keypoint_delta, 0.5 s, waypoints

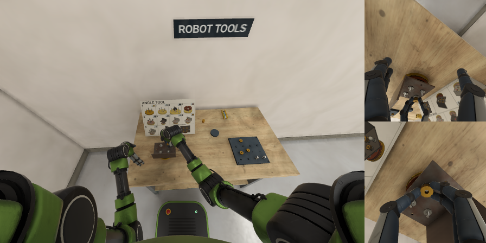R -106 812 432, 0 100 0, 76 0 -65, 16, tips 0 -16 145, 12 18 146, -12 16 145. L -305 790 339, 22 97 13, -50 0 86, 126, tips 0 75 145, 12 -74 147, -12 -74 147. Base. Head 0 52. Camera 887, 0 78 62, 100 0 0

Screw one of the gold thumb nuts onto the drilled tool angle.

R501503501492499507509499492t500493500i500506500m500507500 L500500500 B500500500 E500500
